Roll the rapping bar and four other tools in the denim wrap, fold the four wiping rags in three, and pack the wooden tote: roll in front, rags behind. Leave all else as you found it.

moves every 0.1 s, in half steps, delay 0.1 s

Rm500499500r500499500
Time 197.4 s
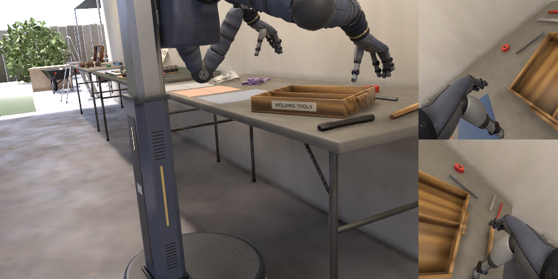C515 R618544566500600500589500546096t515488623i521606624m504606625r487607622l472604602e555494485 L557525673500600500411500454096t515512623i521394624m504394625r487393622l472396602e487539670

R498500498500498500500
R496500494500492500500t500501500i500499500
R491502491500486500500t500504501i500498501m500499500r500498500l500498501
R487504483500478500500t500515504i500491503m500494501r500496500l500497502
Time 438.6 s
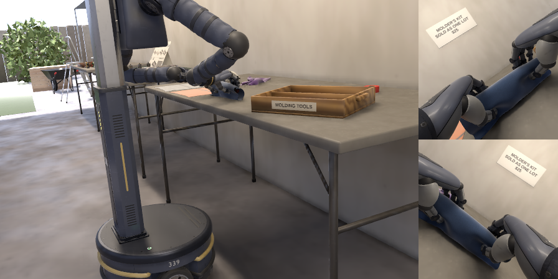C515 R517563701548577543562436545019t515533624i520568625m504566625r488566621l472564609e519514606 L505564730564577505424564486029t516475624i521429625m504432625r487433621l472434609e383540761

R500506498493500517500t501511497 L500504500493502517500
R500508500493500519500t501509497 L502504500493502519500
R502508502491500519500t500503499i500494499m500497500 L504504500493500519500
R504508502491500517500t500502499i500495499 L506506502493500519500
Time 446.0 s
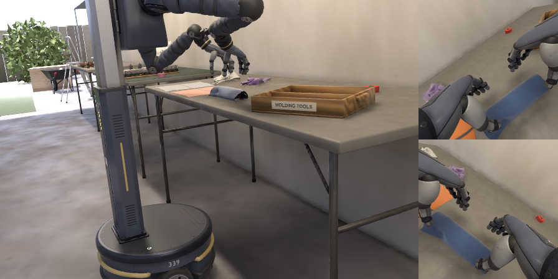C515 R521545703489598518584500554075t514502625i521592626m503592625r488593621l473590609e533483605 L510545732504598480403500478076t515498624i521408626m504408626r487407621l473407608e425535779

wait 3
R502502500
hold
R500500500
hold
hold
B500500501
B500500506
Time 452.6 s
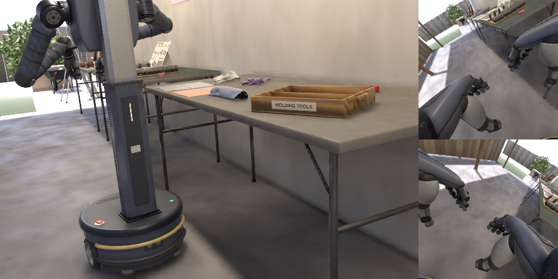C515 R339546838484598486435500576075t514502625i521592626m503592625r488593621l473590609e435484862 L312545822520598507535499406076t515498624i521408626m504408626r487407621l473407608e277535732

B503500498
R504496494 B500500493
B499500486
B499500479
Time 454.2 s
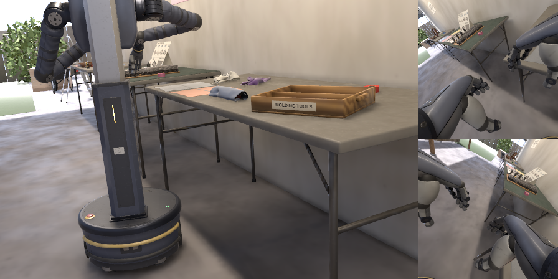C515 R384545847480598495474500596075t514502625i521592626m503592625r488593621l473590609e481484828 L353545845521598498491500400076t515498624i521408626m504408626r487407621l473407608e282535779

B500500417
B500500416
B500500414
B500500413
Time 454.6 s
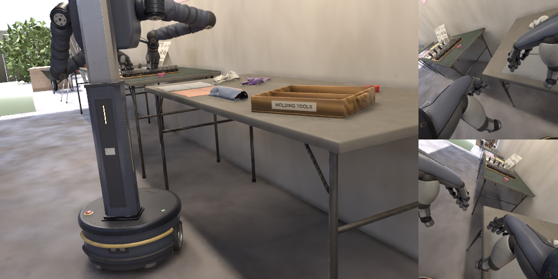C515 R410545843479598500498500600075t514502625i521592626m503592625r488593621l473590609e499484801 L379545848519598493467500405076t515498624i521408626m504408626r487407621l473407608e295535801

B500500413
B500500413
B500500414
B500500415
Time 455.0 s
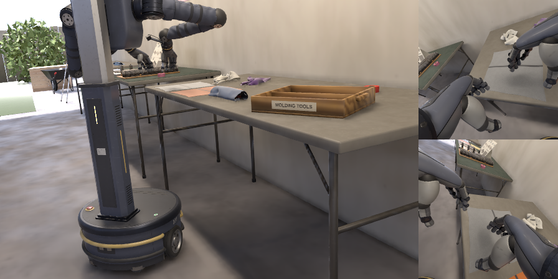C515 R435545831480598505523500597075t514502625i521592626m503592625r488593621l473590609e510484768 L407545844517598488444500417076t515498624i521408626m504408626r487407621l473407608e313535820

B500500417
B500500419
B500500422
B500500426
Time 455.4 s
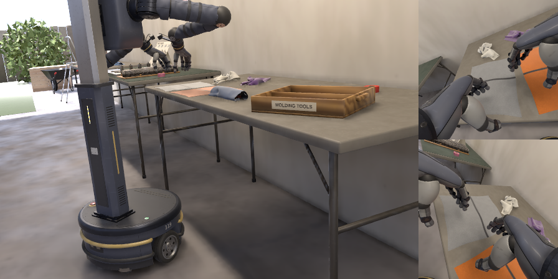C515 R455545814481598510547500589075t514502625i521592626m503592625r488593621l473590609e513484734 L431545834514598484426500433076t515498624i521408626m504408626r487407621l473407608e334535834

B500500430
B500500434
B500500438
B500500443
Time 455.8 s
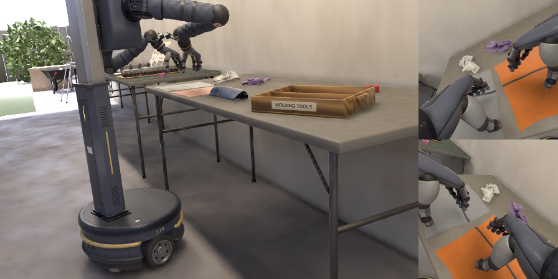C515 R469545796484598514564500577075t514502625i521592626m503592625r488593621l473590609e509484706 L449545820510598482413500450076t515498624i521408626m504408626r487407621l473407608e355535841

B500500449
B500500455
B500500461
B500500467
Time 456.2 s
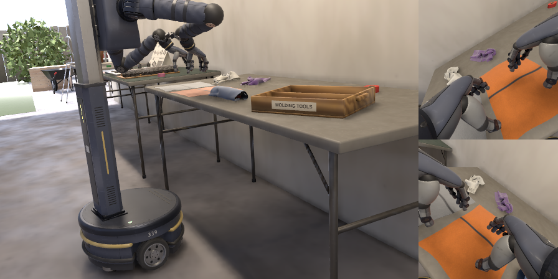C515 R477545781486598516575499566075t514502625i521592626m503592625r488593621l473590609e502484686 L461545808507598481407500464076t515498624i521408626m504408626r487407621l473407608e371535843

B500500473
L498500502 B500500479
R498498502 B500500486
B500500493
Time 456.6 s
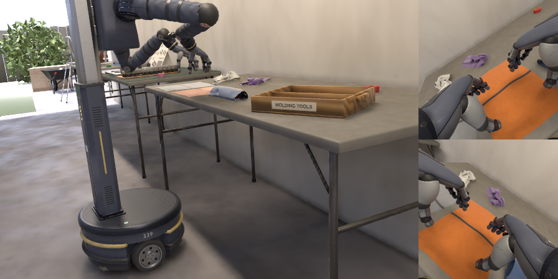C515 R480545773488598517581499559075t514502625i521592626m503592625r488593621l473590609e497484676 L466545801505598480404500472076t515498624i521408626m504408626r487407621l473407608e379535843

hold
R500500502
hold
hold
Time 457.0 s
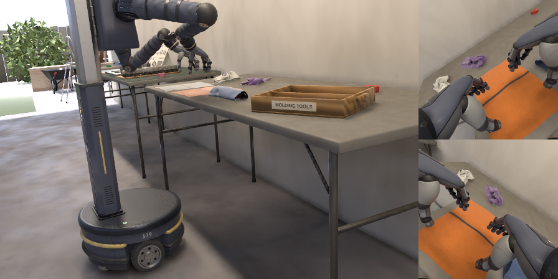C515 R480545772488598517581500558075t514502625i521592626m503592625r488593621l473590609e496484675 L467545800505598480404500474076t515498624i521408626m504408626r487407621l473407608e380535843

R500500498m501499500r500498500l499501500 L498500500t500499500r500502500l500501500
R495506490498504498500t501501500r500497500 L490506503502498500500t500498500r500503500
R489516481496506496500t501506500i500497500m500498500r500494500l499499500 L478516506506494500500t500493501i500502500m500502500r500505500l500503501
R479534463493512492500i500493500m500493500r500494500l500495500 L461530509510488499500t500493500i500506500m500507500r500506500l499504500
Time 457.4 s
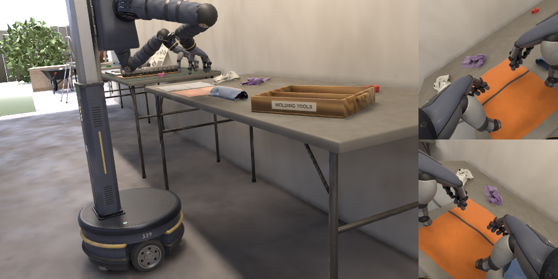C515 R479546771489598517582499557074t515503625i521592626m504591625r488591621l473591609e496484675 L466546801505598481404500472074t515497624i521408626m504408626r487410621l473411609e379535843

R474546446489518491500t500511500i500489500m500488500r500491500l500492500 L445542512514482501500t500489500i500511500m500512500r500509500l499507500
R470552442489520489500t500510500i500489500m500488500r500488500l500488500 L439552512516482501500t500491500i500510500m500512500r500513500l499508499
R470554448491518489500t500510500i500489500m500488500r500488500l500488500e486544505 L441556510514484501500t500490500i500511500m500512500r500512500
R475558464493512492500t500509500i500488500m500489500r500490500l500495500e488538507 L454560505510488499500t500491500i500512500m500511500r500510500l500508499
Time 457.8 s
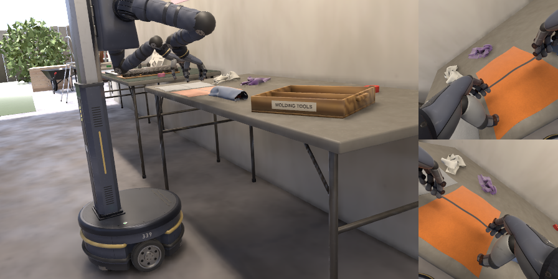C515 R474556760498599511588497547050t515514625i521580626m504579625r488579621l473579609e494491674 L454556803507599492408503461051t515486625i521419626m504420626r487422621l473421610e368536842

R482558477496506496500t500509500i500494500m500495500r500495500l500495500 L468560502506494500500t500491500i500505500m500506500r500505500l500505500
R487554489t500503500i500495500m500496500r500496500 L482554497t500497500i500506500m500505500r500503500l500505500
R492544495t500504500 L490544495i500502500m500501500
R496528498t500503499i500496499m500498500 L496530498t500496499i500506499m500503499
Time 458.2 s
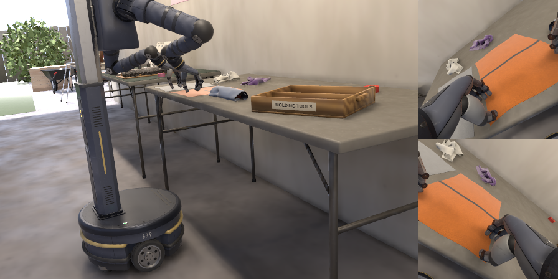C515 R471567755501600509590495543034t515522625i521571626m504571625r488571621l472572609e491499674 L448568804507600495409505458034t515478625i521429626m504429626r487429621l472427609e357537841

R498516500t500502500i500499500 L500516502t500498500i500501500m500501500
R500508502 L502508502500498500500m500501500
Li500499500
hold
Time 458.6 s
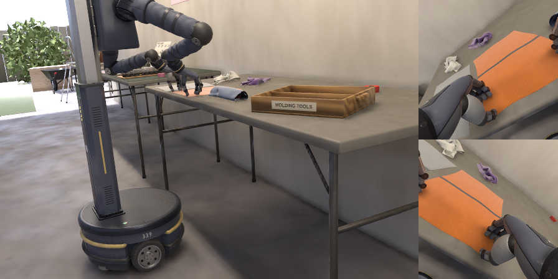C515 R471571755501600509590495543030t515524625i521569626m504569625r488570621l472572609e490502675 L448571804507600496410505457030t515476625i521431626m504431625r487430621l472428609e355537840

hold
R500500500 L500500500
R500504502 L502504500
R502506502 L502508500
R502506500 L500508500
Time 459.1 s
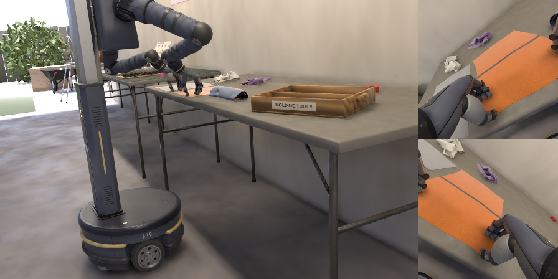C515 R471571756501600509590496543030t515524625i521570626m504569625r488570621l472572609e490502675 L448571804507600496410505457030t515476625i521431625m504431625r487430621l472428609e355537840

R502508500 L500510500
hold
L500508502t501500500
R502506500
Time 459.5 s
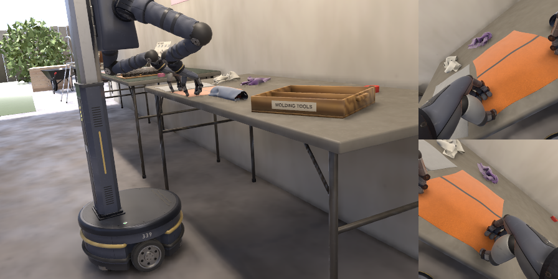C515 R470571756501600509590496543030t515525625i521570626m504569625r488570621l472572609e490502675 L448571803508600495410505457030t514475624i521431625m504431625r487430621l472428609e355537839

Rt500503500i500498500r500494500l500494500 Lt501497500i500501500m500501500r500507500l500507500
R504508500t501508498i500495499m500498499 L502506502t501492498i500504499m500502499
Rt500502500i500498500m500499500 L504506504t501499500i500501500m500501500
R506506502t501506499i500497499m500498500r500498500l500497500 L506506504t501495499i500503500m500502500
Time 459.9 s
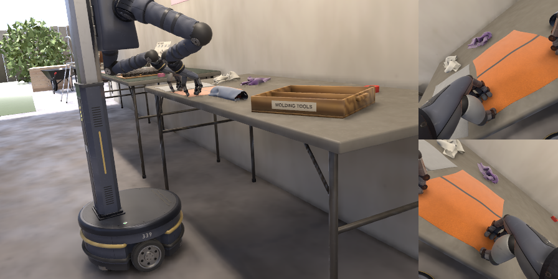C515 R471572756500600509590496543024t515529624i521566625m504568625r488565621l472567609e490502675 L448572804507600495410504457024t515471624i521433625m504432625r487436621l472434609e355537840

R506504502t500500501i500498501m500498501r500500501l501500500 Lt500501501m500503500r500499500l500499500
R506506502t500499500i500499500m499500500r500498500l500498500 L504506502t500498500i500501500m500501500r500501500l500501500
R506506502t500505499i500496499m500498499r500497500l500498500 Lt501492498i500504499m500503499r500502500l500502500
Rt501513497i500492498m500496499r500496500l500497500 L504508504t501485496i500508498m500504499r500503500l500503500
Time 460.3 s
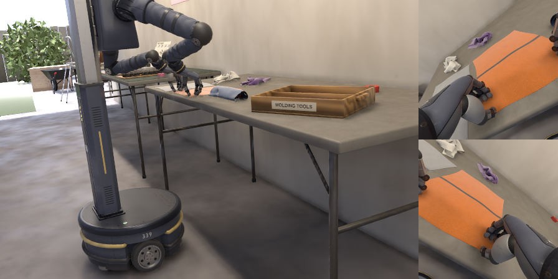C515 R471572756501600509590496543021t515529624i521565625m504567625r488563622l473565609e490502675 L449572804507600495410505457021t515471624i521435625m504434625r487436621l472434609e356537839

R506506502t501516496i500491498m500495499 Lt501486496
R504506502 L504506504m500503500r500502500l500502500
R502506500t500507498i500496499m500497500r500498500l500498500 Lt500495499i499503499m500502500r500502500l500502500
R502506500i500496499m500498500r500498500l500497500 L500506502m500502500r500502500l500502500
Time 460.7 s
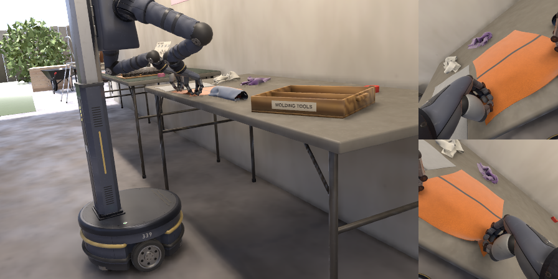C515 R472572757501600509590495543002t516543621i521557624m504562623r488559622l473562609e490502675 L450572804508600496410505457000t516456620i521442623m504439623r488439621l472437609e356537840

Rt500505498m500498500 L502506502t500501501i500501500m500501501r500502500l500502500
R502506500t500505498i499495498m500498500r500498500l500498500 Lt499508504i501498502m500501502r500503500l500503500
R504506500t500506498l500498500 L502504502t499507504r500504500l500505500
R504506502 L502504502i500500501m500501502r500504500l500505500
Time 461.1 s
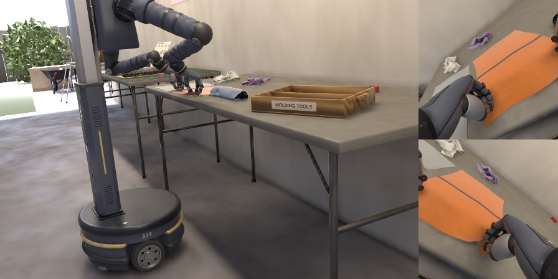C515 R473572757501600509590495543000t516543621i521557624m504559623r488557622l473559609e490502675 L451572805508600496410505457001t516458622i521442624m504442623r488443621l472441609e357537840

R502508500 L502506502t499501502i500503501m500502502r500504500l500505500
R502508500i500494499m500499501 L502508502m500502501r500504500l500505500
Lt499499501i500504500m500503501r500504500l500505500
Lt500497501i500506500m500504501r500505500l501505500
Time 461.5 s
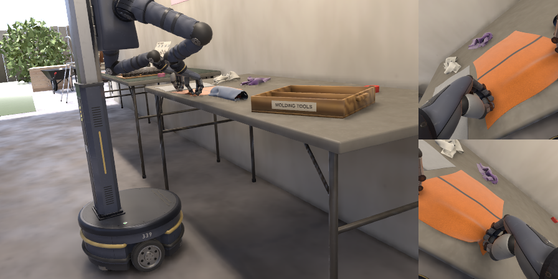C515 R473572757501600509590495543000t516543621i520557624m504558623r488556621l473558609e490502675 L451572805508600496410505457000t515459624i521444626m504445625r487448621l472447609e357537840

Rt501507497i500494498m500498500r500499500l500499500 Lt500497501i500506500r500505500
Ri500494498 Lt500496500i500506499m500504500
Lt500495499i500507498m500505500
Rr500499500l500499500 Lt500494498i499506498m500501499
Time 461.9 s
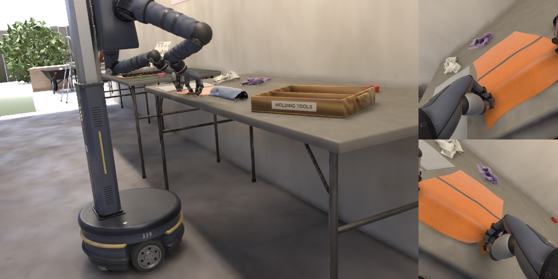C515 R473572757502600509590495543000t516543621i521556624m504558623r488555621l472557609e490502675 L451572805508600496410505457000t515457625i522448626m504450625r487453621l473451609e357537840

Lt501488496i499509497m500502499
Lt502481493i498512496m500503498
R500508498t500508498 Lt502481492i498513495
R496506496t500507498
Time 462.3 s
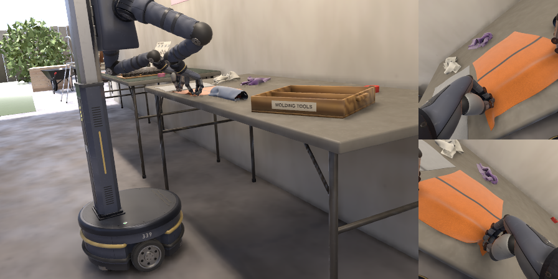C515 R473572757502600509590495543000t516543621i521556624m504557623r488554621l472556609e490502675 L451572805508600495410505457000t514455625i522449626m504451625r487453621l473451609e357537840

R494508494t500506498i500495498m500499500r500501500
R494508494t499500500i500498499m500501501r500503500l500503500 L498510502t503483493
R492508495t499490502i500505500m500505501r500508500l500507500
R492508495t499486503i500508501m500506502r500508500l500509500
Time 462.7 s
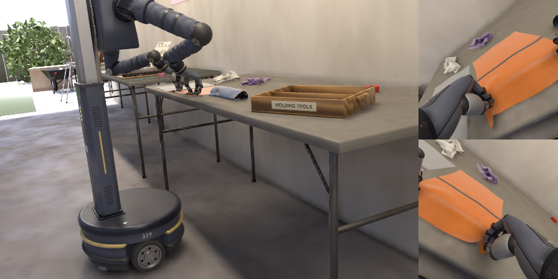C515 R472572757502600509590495543000t516542622i521557625m504558624r488556621l472558609e490502675 L451572805508600495410505457000t514455624i521449626m504451624r487453621l473451609e357537840

R494508494t499483503i500511501m500509502r500509500l500508500
R494508494t499482503i500507501m500509502r500507500l500507500
R494510494t499480502i500506500m500511502r500507500l500507500
R494510494t499480501m500510501r500505500l500506500
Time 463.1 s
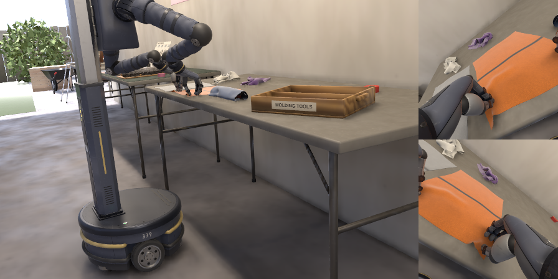C515 R471572756501600509590495543018t516533623i521567626m504566625r488567621l472568609e489502675 L451572805508600496410505457000t513455624i521449626m504451624r487453621l473451609e357537840

R494510494t499479501i500504500m500510501r500504500l500505500
Rt499481501i500502500m500508501
R496512496t499484502l500501500
Rt500490501i500499500r500499500l500498500
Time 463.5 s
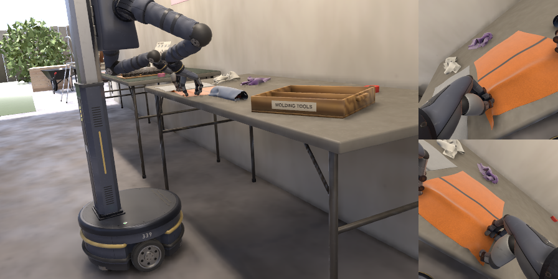C515 R470572756501600509590495543038t515520623i521571625m504575625r488572621l472574609e489503674 L451572805508600496410505457000t513455624i521449626m504451624r487453621l473451609e357537840

Rt500505500i500496499m500498499r500496500l500495500
Rt501514499i500493499m500495499
Rt502518497i500492498m500494499r500497500
R504510498 L500508502t503484494i499512496
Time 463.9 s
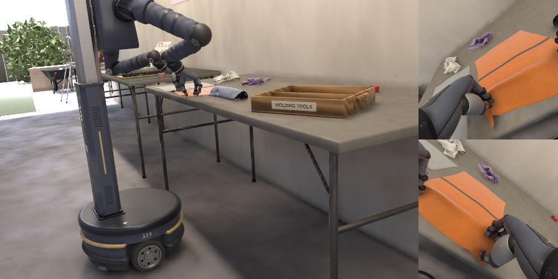C515 R469572755500600509590496543028t515526623i521566624m504573625r488568621l472569609e489503674 L451572805508600496410505457000t513455624i521449626m504451624r487453621l473451609e357537840

R502502500t500507499i500496500m500496500r500497500l500497500 L500502502t503491496i500507497m500500499r500497500l499497500
R502492500498502500500t499500500i500499500l500498500 L500494502500500502500t502501499i500500499m500496501r500493500l499494500
R508478503t499495502i500503501m500500501r500501500l500501500 L504480500t501513500i500493499m500488501r499481502l498485500
R521464513t499487503i500510501m500504501r500507500l500507500 L512468501500500502500t501505500i500495501m500494501r500493500l500495500
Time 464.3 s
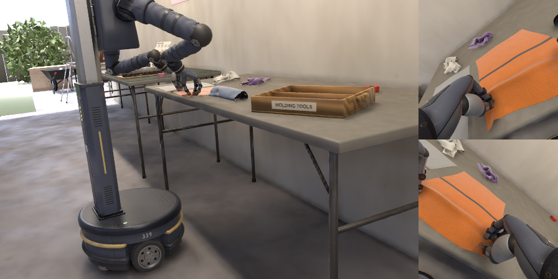C515 R470571755501600508590496542014t516536621i521561624m504568624r488565621l472567609e489503675 L451571805507600496410504457000t514458624i521449626m504449625r487448621l472447609e358537840

R538460523498500500500t499484503i500513502m500506501r500510500l500510500 L526464504t501511500i500488499m500489500r501492499l501491500
R554466532t500488502i500509501r500506500l500507500e521464516 L541470511498502502500t500503500i500494500m500497500r501500499l501497500
R567476537t500490500i500508500m500506500r500507500l500507500e521462516 L556480522498502504500t500511500i500488499m500489500r500491500l500490500
R573486539498500502500t500496500i500503500m500503500r500503500l500503500 L566490529t500504500i500496500m500497500r500496500l500495500
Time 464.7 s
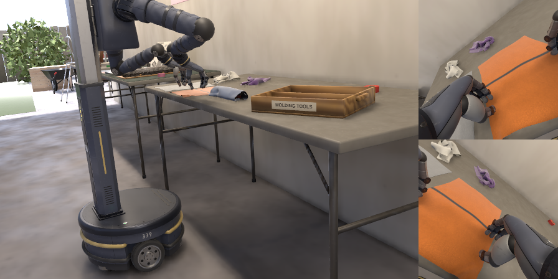C515 R479563761501600507590496542039t515520625i521574626m504574625r488574622l472577609e492497676 L458564806506600495409503458014t515467624i521439625m504439625r488439621l472437609e365538840

R577494539t500493500i500506500m500506500r500506500l500506500 L575498535t500511500i500489500m500490500r500490500l501490500
R579498536t500496500m500504500 L579502536t500504500i500496500m500497500r500496500l500495500
R577504535t500494500i500505500m500505500r500506500l501505500e509484519 L577506537500500502500t500511500i500489500m500489500r500489500l500489500
R571510533500500502500i500504500m500504500l501503500 L573510535t500503500i500497500m500497500r500496500l500496500
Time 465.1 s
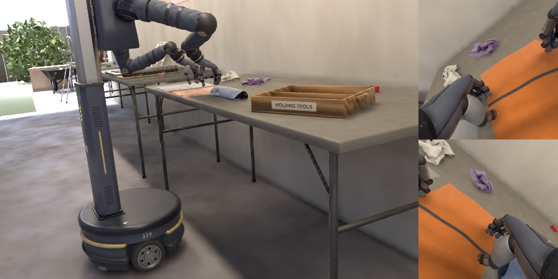C515 R496562769499600506591498542051t515514624i521580625m504580625r488580622l472583609e495492680 L474564814504600495409501458032t515477624i521430625m504430625r488430621l473427609e377537840

R562520528 L564518531t500510500i500490500m500490500r500490500l500492500
R550528520l500501500 L552526526498498500500t500509500i500492500m500491500r500491500l500492500e534492502
R533530516500500500500 L536530519i500492500l500492500
R519528511 L521528513
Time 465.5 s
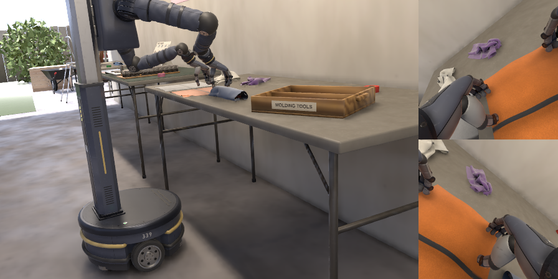C515 R508567774498600506590499543058t515511624i521583625m504584625r488584621l473586609e496492684 L487568820502600494410500457053t515487624i521419626m504419625r488418622l472417610e387535840

R508522505 L508522505
R502512502 L502512502
hold
R498502498 L500504498
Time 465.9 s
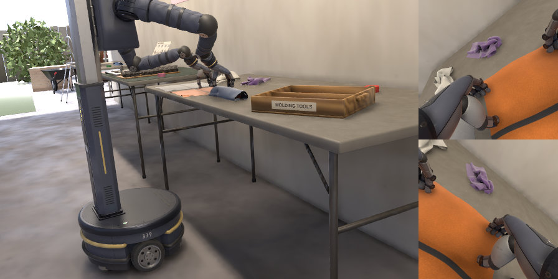C515 R510571775498600506590499543058t515511624i521583625m504584625r488584621l473586609e496494686 L489572821503600494410500457057t515489624i521417626m504417625r488416621l473414610e389535840

Lm501499501
hold
hold
R500498498500502500500 L498498498500502502500
R495494492 L498494496
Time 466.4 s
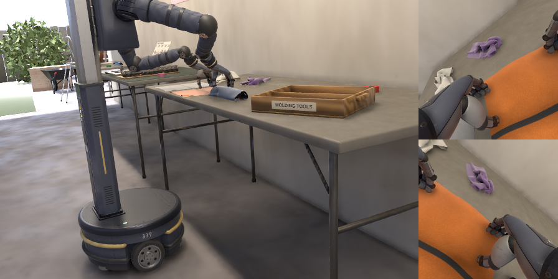C515 R509571775498600506591499542058t515511624i521583625m504584625r488584621l473586609e496494686 L489572821503600494410500457058t515490624i521417626m504417625r488416621l473414610e389535839

R489492483500506500500 L497488490500504500500m500499500
R484494475502508500500e499494484 L497486484500508498500
R482500475502508500500e497498484 L495492482500510498500m499500500
R486504479500508500500 L495502484500510500500
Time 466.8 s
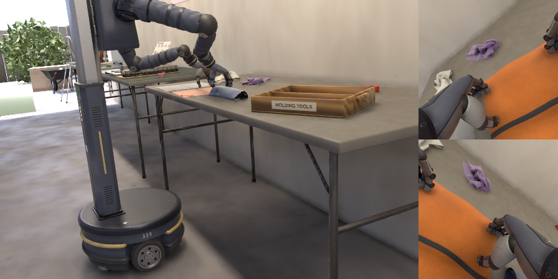C515 R507570771499600507592499538058t515511624i521583625m504584625r488584621l473586609e495494683 L488569819503600494408501461058t515490624i521417626m504416626r488416621l473414610e389535840

R491508489 L497506488500506500500
R496508494 L500508494
hold
hold
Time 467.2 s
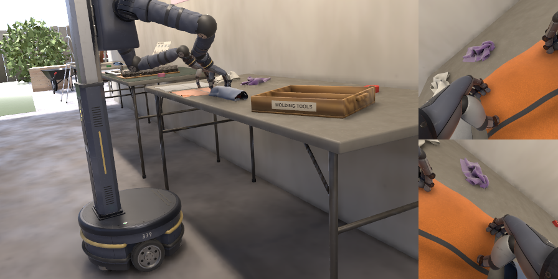C515 R505571769499600506593499536058t515511624i521583625m504584625r488584621l473586609e495494682 L488571817503600494407501464058t515490624i521417626m504416626r488416621l473414610e388535840

hold
hold
R500504502 L500504500
R500508502 L500508500
R500508500 L500508498
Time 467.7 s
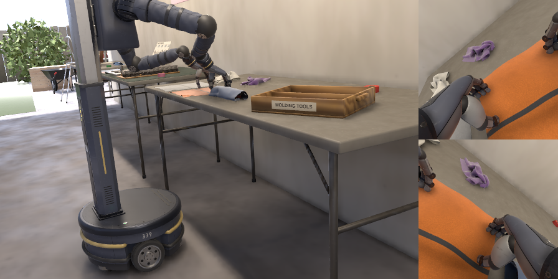C515 R505571769499600506593499536058t515511624i521583625m504583625r488584621l473586609e495495682 L488571817503600494407501464058t515490624i521417626m504416626r488416621l473414610e388535840

R498508500 L500508498
R500510500 L500510500
L500510500m501500500
Lt501500500
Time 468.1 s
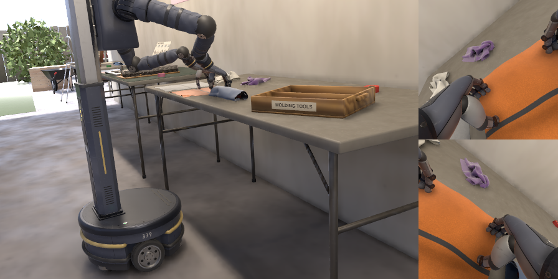C515 R506572769499600507593498536058t515510624i521583625m504583625r488584621l473586609e495495682 L488572817504600494407502464058t514490624i521417626m503416625r488416621l473414610e388535839

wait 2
R498508498t501502500r500496500l500495500 L500510500t501499500r500504500l500505500
Rt501508500i500496500m500498500r500494500l500494500 Lt501492500i500504500m500502500r500506500l500506500
Rt501515499i500492500m500496500 Lt501485499i500507500m500504500
Rt501518498i500491499m500494500l500498500 L498508500t502481498i500509499m500505499
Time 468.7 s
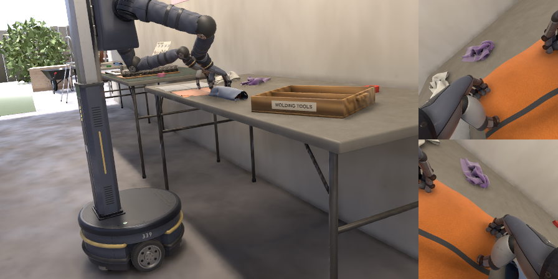C515 R505572769499600507593498536056t515511624i521583625m504583625r488580622l473582609e495495682 L488572817504600494407501464057t514490624i521417626m504417625r488420622l473419610e388535839

Rt501517498i500491499m500493500r500496500l500496500 L500508502500500500500t501483498i500509499m500506500r500503500l500503500
R500508500500500500500t501512498i500492499m500492500r500494500l500494500 Lt501487498i500509499m500507500r500506500l500505500
Rt500509498i500492499m500492500r500493500l500493500 Lt500491498i500507499m500508500r500507500l500507500
Rt500507498i500493499m500493499r500493500l500493500 L496508500t500493498i500506499m500507500r500507500l500507500
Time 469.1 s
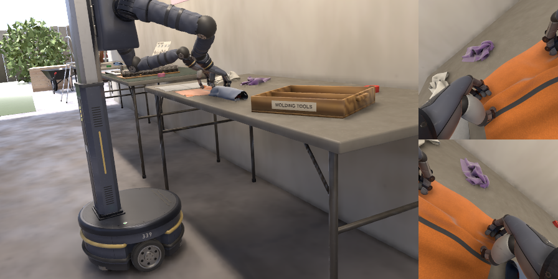C515 R506572769500600507593498536027t516531622i521571625m504576624r488575622l473577609e494495682 L488572817504600494406502465028t516469622i521429625m504423624r488424622l473423610e388535839

R498508498t500506499i500494499m500494500r500494500l500494500 Lt500494499i500506499m500506500r500506500l500506500
Rm500495500r500495500l500495500 Lm500505500l500504500
Rt500504500i500496500m500496501r500496500l500496500 L498508500500500500500t500496500i500504500m500504501r500504500l500504500
R498508498500500500500t500504499i500496500m500496501r500496500l500496500 Lt500496500i500503500m500504501r500504500l500504500
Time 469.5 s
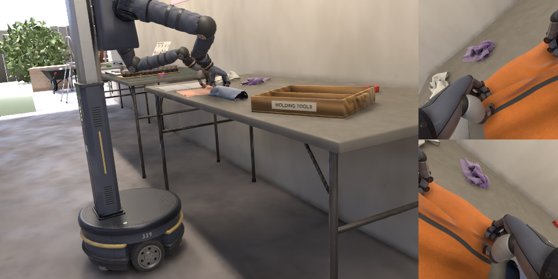C515 R506572769500600507593498536012t516539621i521563623m504567623r488567622l472569609e494495682 L488572816504600494407502465013t516462621i521436623m504432623r488432622l472430610e388535839

Rt500504499r500496500 L498508500t500496499i500504500m500504501r500504500l500504500
Rt500504499i500496499m500497500r500496500l500496500 Lt500496499i500504499m500504500r500504500l500504500
Rm500498501r500497500 Lt500496499i500504499m500503500r500504500l500504500
R498510498t500502500i500497500m500498501r500498500l500497500 Lm500502500
